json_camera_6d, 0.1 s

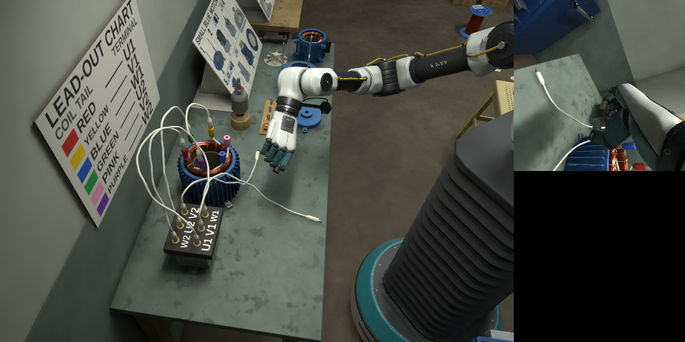R 39 -11 1011, -41 75 52, 9 60 -80, 13, tips 17 27 107, 17 67 108, 6 43 74, -10 40 66, -21 39 59. Base. Camera 911, 0 -64 -77
{"arm": {"position": [0.039, -0.011, 1.011], "rotation": [0.906, 0.285, 0.312, 0.085, 0.599, -0.796], "gripper": 0.013, "thumb": [0.017, 0.027, 0.107], "index": [0.017, 0.067, 0.108], "middle": [0.006, 0.043, 0.074], "ring": [-0.010, 0.040, 0.066], "little": [-0.021, 0.039, 0.059]}, "base": [0.000, 0.000, 0.000]}

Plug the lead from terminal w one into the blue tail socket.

{"arm": {"position": [0.060, 0.011, 1.014], "rotation": [0.958, 0.223, 0.182, 0.008, 0.610, -0.792], "gripper": 0.013, "thumb": [0.017, 0.027, 0.107], "index": [0.017, 0.067, 0.107], "middle": [0.006, 0.043, 0.074], "ring": [-0.010, 0.040, 0.066], "little": [-0.021, 0.039, 0.059]}, "base": [0.000, 0.000, 0.000]}
